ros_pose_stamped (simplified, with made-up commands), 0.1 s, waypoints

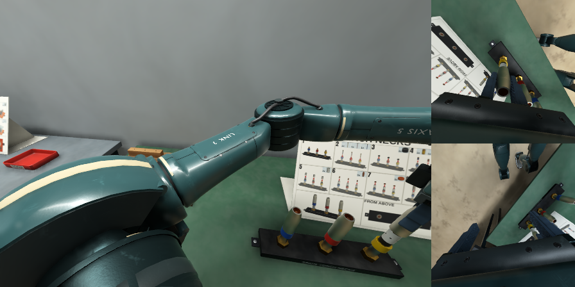R 300 -185 341, 0 0 -100, 0 100 0, 110. L 510 -58 191, 1 1 -100, -98 18 -1, 28. Base. Head 50 32. Camera 87 69 486, 55 65 -53, 77 -64 0
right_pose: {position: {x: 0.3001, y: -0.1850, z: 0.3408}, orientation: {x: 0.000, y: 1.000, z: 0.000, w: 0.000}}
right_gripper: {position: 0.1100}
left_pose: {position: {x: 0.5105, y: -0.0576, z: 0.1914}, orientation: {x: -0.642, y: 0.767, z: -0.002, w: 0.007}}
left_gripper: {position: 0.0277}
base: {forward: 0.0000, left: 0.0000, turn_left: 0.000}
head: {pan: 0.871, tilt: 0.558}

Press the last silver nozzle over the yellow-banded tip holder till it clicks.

right_pose: {position: {x: 0.3000, y: -0.1850, z: 0.3409}, orientation: {x: 0.000, y: 1.000, z: 0.000, w: 0.000}}
left_pose: {position: {x: 0.5102, y: -0.0578, z: 0.1689}, orientation: {x: -0.642, y: 0.767, z: -0.002, w: 0.008}}
left_gripper: {position: 0.0169}
base: {forward: 0.0005, left: -0.0001, turn_left: -0.001}
head: {pan: 0.855, tilt: 0.557}
